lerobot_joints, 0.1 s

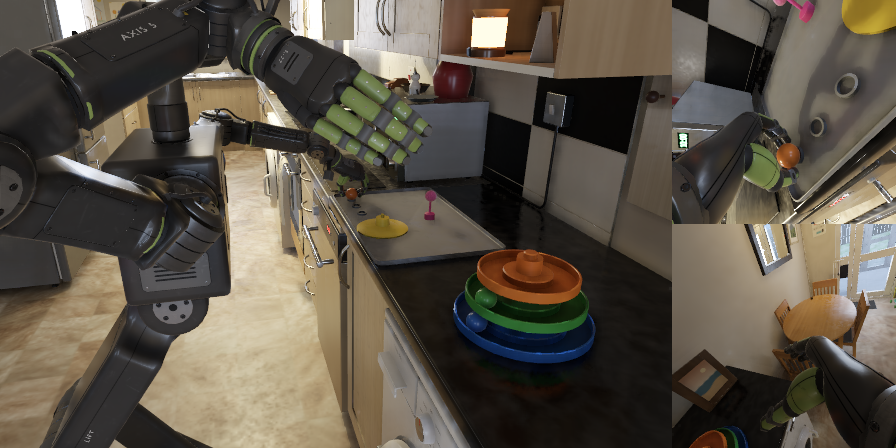R joints 44 129 15 132 97 -91 135, 292 -376 433, 79 6 -61, 8 -100 1, 96, tips 15 -12 123, 21 106 124, 4 106 125, -13 107 122, -28 104 102. L joints 85 88 -97 94 53 -42 12, 476 595 31, 7 47 -88, -100 9 -3, 36, tips 15 -20 125, 24 -71 125, 6 -71 125, -10 -40 66, -21 -39 60. Torso joints 429. Base. Camera 128 -881 528, 18 91 -37, 98 -20 -1
{"right_j1.pos": 44.2, "right_j2.pos": 128.5, "right_j3.pos": 14.6, "right_j4.pos": 132.1, "right_j5.pos": 97.3, "right_j6.pos": -91.1, "right_j7.pos": 135.3, "right_grip.pos": 100, "right_thumb_x.pos": 14.9, "right_thumb_y.pos": -11.9, "right_thumb_z.pos": 123.1, "right_index_x.pos": 21.1, "right_index_y.pos": 105.6, "right_index_z.pos": 124.2, "right_middle_x.pos": 3.9, "right_middle_y.pos": 106.2, "right_middle_z.pos": 125.3, "right_ring_x.pos": -12.6, "right_ring_y.pos": 106.7, "right_ring_z.pos": 121.6, "right_little_x.pos": -28.2, "right_little_y.pos": 104.4, "right_little_z.pos": 102.2, "left_j1.pos": 85.0, "left_j2.pos": 87.6, "left_j3.pos": -97.1, "left_j4.pos": 93.7, "left_j5.pos": 52.7, "left_j6.pos": -41.9, "left_j7.pos": 11.6, "left_grip.pos": 38, "left_thumb_x.pos": 15.3, "left_thumb_y.pos": -19.8, "left_thumb_z.pos": 124.5, "left_index_x.pos": 23.8, "left_index_y.pos": -71.3, "left_index_z.pos": 125.4, "left_middle_x.pos": 6.4, "left_middle_y.pos": -71.3, "left_middle_z.pos": 125.5, "left_ring_x.pos": -9.8, "left_ring_y.pos": -40.3, "left_ring_z.pos": 66.1, "left_little_x.pos": -21.1, "left_little_y.pos": -38.8, "left_little_z.pos": 59.8, "t1.pos": 429.1, "forward.pos": 0.0, "left.pos": 0.0, "turn_left.pos": 0.0}

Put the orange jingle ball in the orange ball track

{"right_j1.pos": 44.2, "right_j2.pos": 128.5, "right_j3.pos": 14.6, "right_j4.pos": 132.1, "right_j5.pos": 97.3, "right_j6.pos": -91.1, "right_j7.pos": 135.3, "right_grip.pos": 100, "right_thumb_x.pos": 14.9, "right_thumb_y.pos": -11.9, "right_thumb_z.pos": 123.1, "right_index_x.pos": 21.1, "right_index_y.pos": 105.6, "right_index_z.pos": 124.3, "right_middle_x.pos": 3.9, "right_middle_y.pos": 106.2, "right_middle_z.pos": 125.3, "right_ring_x.pos": -12.6, "right_ring_y.pos": 106.7, "right_ring_z.pos": 121.6, "right_little_x.pos": -28.2, "right_little_y.pos": 104.3, "right_little_z.pos": 102.2, "left_j1.pos": 85.0, "left_j2.pos": 87.6, "left_j3.pos": -97.1, "left_j4.pos": 93.7, "left_j5.pos": 52.7, "left_j6.pos": -41.8, "left_j7.pos": 11.6, "left_grip.pos": 31, "left_thumb_x.pos": 15.3, "left_thumb_y.pos": -22.7, "left_thumb_z.pos": 124.5, "left_index_x.pos": 23.8, "left_index_y.pos": -67.8, "left_index_z.pos": 125.4, "left_middle_x.pos": 6.4, "left_middle_y.pos": -66.3, "left_middle_z.pos": 125.5, "left_ring_x.pos": -9.9, "left_ring_y.pos": -40.2, "left_ring_z.pos": 65.4, "left_little_x.pos": -20.9, "left_little_y.pos": -38.7, "left_little_z.pos": 59.8, "t1.pos": 429.1, "forward.pos": -0.1, "left.pos": 0.0, "turn_left.pos": 0.0}
